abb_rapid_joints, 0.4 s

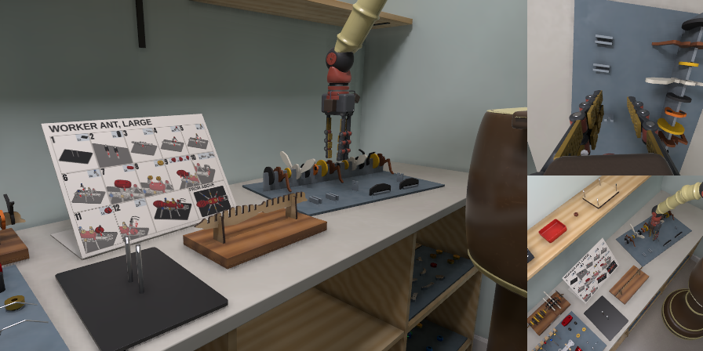R joints -21 22 45 79 1 34 -90, 569 208 141, -1 1 -100, 94 34 0, 40. Torso joints 352. Base. Camera -431 849 338, 90 -36 -23, -37 -93 0
MoveAbsJ [-20.8,22.0,45.0,78.7,1.0,34.1,-89.7], vmax, fine, tool0;
g_MoveTo 40.0;
Set_torso [352.4];
Set_base [0.0,0.0,0.0];

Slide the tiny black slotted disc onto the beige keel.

MoveAbsJ [-14.2,29.4,41.1,70.8,0.1,38.6,-92.1], vmax, fine, tool0;
Set_base [0.0,0.1,0.0];
